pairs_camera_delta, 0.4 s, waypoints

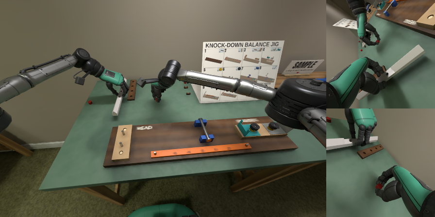R -30 -50 595, -1 70 71, -39 -66 64, 9, tips 15 34 124, 23 58 125, 6 59 125, -11 42 56, -22 42 51. L -226 -79 616, -2 57 82, -100 4 -5, 17, tips 15 -31 124, 24 -63 125, 6 -63 125, -10 -43 56, -22 -42 51. Base. Head -5 38. Camera 438, 1 -70 -71

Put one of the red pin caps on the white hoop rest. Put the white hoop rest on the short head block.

R: position x=-1 y=+0 z=+3 rotation rx=-0.2 ry=+0.1 rz=+0.0 grip=-9 thumb thumb_x=+1 thumb_y=+10 thumb_z=-3 index index_x=-1 index_y=-6 index_z=-2 middle middle_x=+0 middle_y=-3 middle_z=-2 ring ring_x=+0 ring_y=+0 ring_z=+0 little little_x=+1 little_y=-1 little_z=+0 | L: position x=-2 y=+0 z=+4 rotation rx=-0.1 ry=+0.0 rz=-0.1 grip=-15 thumb thumb_x=+1 thumb_y=-13 thumb_z=-4 index index_x=-1 index_y=+8 index_z=-2 middle middle_x=+0 middle_y=+7 middle_z=-3 ring ring_x=+0 ring_y=+1 ring_z=+0 little little_x=+0 little_y=+0 little_z=+0 | base forward=-20 left=-7 turn_left=+0.0
